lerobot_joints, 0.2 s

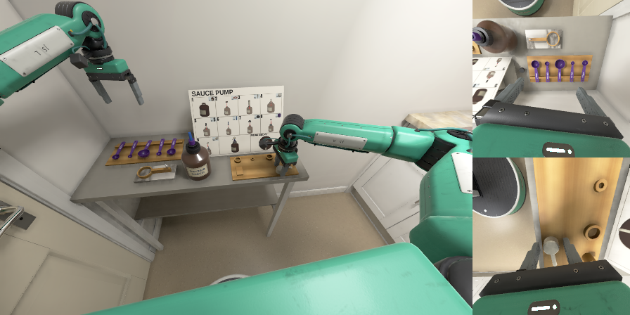R joints 82 56 -92 112 -97 84 -37, 530 -275 32, 0 0 -100, 100 7 0, 49. L joints 105 33 -87 65 -84 105 -162, 720 276 293, 0 0 -100, 26 97 0, 110. Torso joints 637. Camera 136 -15 549, 68 -12 -72, -18 -98 0
{"right_j1.pos": 82.2, "right_j2.pos": 56.1, "right_j3.pos": -91.7, "right_j4.pos": 112.4, "right_j5.pos": -97.4, "right_j6.pos": 84.2, "right_j7.pos": -37.4, "right_grip.pos": 44, "left_j1.pos": 104.6, "left_j2.pos": 33.4, "left_j3.pos": -86.7, "left_j4.pos": 64.9, "left_j5.pos": -83.6, "left_j6.pos": 105.1, "left_j7.pos": -162.2, "left_grip.pos": 100, "t1.pos": 636.6}

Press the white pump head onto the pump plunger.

{"right_j1.pos": 81.7, "right_j2.pos": 56.1, "right_j3.pos": -91.9, "right_j4.pos": 112.3, "right_j5.pos": -98.0, "right_j6.pos": 83.7, "right_j7.pos": -37.4, "right_grip.pos": 44, "left_j1.pos": 104.6, "left_j2.pos": 33.4, "left_j3.pos": -86.7, "left_j4.pos": 65.0, "left_j5.pos": -83.6, "left_j6.pos": 105.1, "left_j7.pos": -162.2, "left_grip.pos": 100, "t1.pos": 636.6}
